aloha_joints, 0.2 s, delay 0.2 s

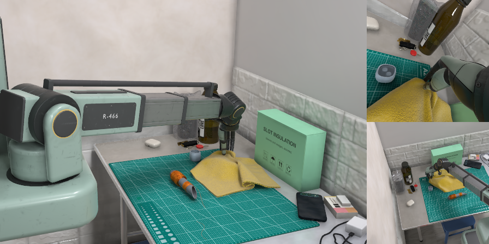R joints -26 80 151 148 28 -53 -50, 705 404 36, 0 0 -100, 44 90 0, 3, tips 14 40 125, 21 58 127, 3 59 127, -14 62 125. Torso joints 350. Camera -24 -980 661, 36 88 -32, 93 -37 2
[-0.448, 1.397, 0.151, 0.148, 0.487, -0.924, -0.871, 0.03, 0.014, 0.040, 0.125, 0.021, 0.058, 0.127, 0.003, 0.059, 0.127, -0.014, 0.062, 0.125, 0.350]

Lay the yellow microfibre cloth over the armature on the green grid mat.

[-0.447, 1.402, 0.150, 0.147, 0.486, -0.929, -0.869, 0.85, 0.015, -0.002, 0.124, 0.021, 0.095, 0.126, 0.004, 0.093, 0.125, -0.013, 0.094, 0.121, 0.350]
